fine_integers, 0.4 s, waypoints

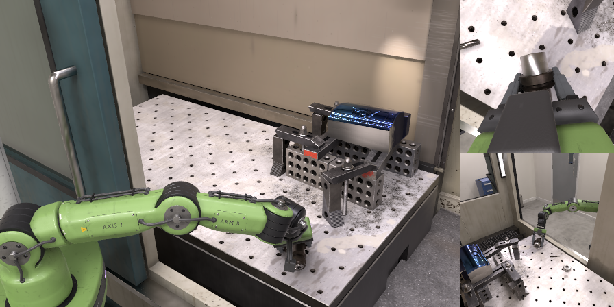R 607 143 29, 19 54 -82, 98 -8 17, 61. Camera 409 -822 838, 5 87 -48, 99 -9 -6
60700,14252,2876,-19840,-19265,-7801,6075

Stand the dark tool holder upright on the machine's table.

59911,14083,4204,-19841,-19260,-7835,5072
